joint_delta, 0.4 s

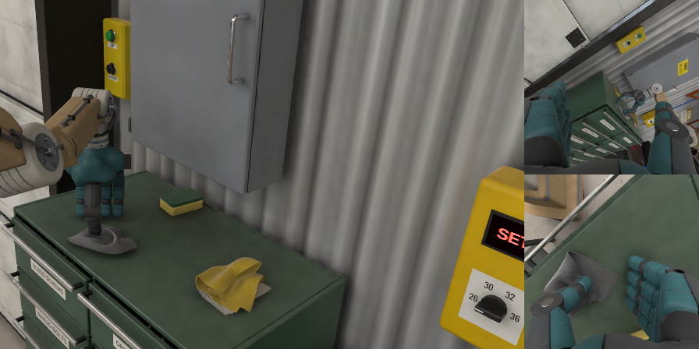R joints 37 24 56 22 -94 -9, 604 -388 28, 0 -1 -100, 99 12 0, 66, tips 0 -50 180, 43 41 184, 14 41 184, -14 41 184, -43 41 184. L joints 32 17 33 114 -74 35, 647 133 99, 42 -91 -3, -44 -23 87, 156, tips 0 96 180, 43 -93 184, 14 -93 184, -14 -93 184, -43 -93 184. Torso joints 740. Camera -474 -667 634, 91 -8 -40, -4 -99 9

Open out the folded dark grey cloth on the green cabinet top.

R488509511509502496526t500485499i500512500m500512500r500512500l500512500 L500500501500500501500t500500500i500501500m500501500r500501500l500501500
